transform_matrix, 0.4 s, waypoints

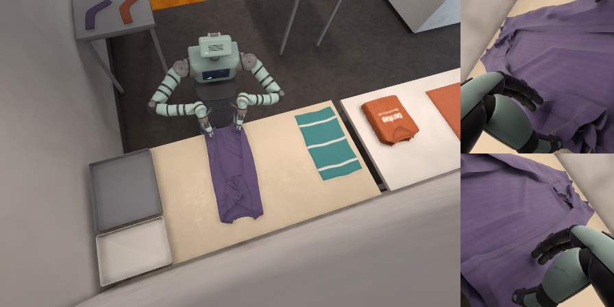R 507 -108 52, 0 0 -100, 96 29 0, 45, tips 12 11 104, 18 68 105, 4 69 105. L 488 99 53, 0 0 -100, -97 25 0, 45, tips 12 -10 104, 18 -68 105, 3 -69 105. Base. Camera 1168 -118 1430, -33 8 -94, 18 98 3
right matrix: -0.294 0.956 0.000 0.507 0.956 0.294 0.000 -0.108 0.000 0.000 -1.000 0.052; gripper: 0.045; thumb: 0.012 0.011 0.104; index: 0.018 0.068 0.105; middle: 0.004 0.069 0.105
left matrix: -0.255 -0.967 0.000 0.488 -0.967 0.255 0.002 0.099 -0.002 0.001 -1.000 0.053; gripper: 0.045; thumb: 0.012 -0.010 0.104; index: 0.018 -0.068 0.105; middle: 0.003 -0.069 0.105
base: 0.000 0.000 0.000

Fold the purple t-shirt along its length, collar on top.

right matrix: -0.129 0.992 0.001 0.511 0.992 0.129 -0.001 -0.117 -0.001 0.001 -1.000 0.036; thumb: 0.012 0.010 0.104; middle: 0.004 0.068 0.105
left matrix: -0.085 -0.996 -0.003 0.491 -0.996 0.085 0.003 0.099 -0.002 0.003 -1.000 0.037; gripper: 0.046; thumb: 0.012 -0.011 0.104; index: 0.018 -0.068 0.106; middle: 0.003 -0.068 0.105
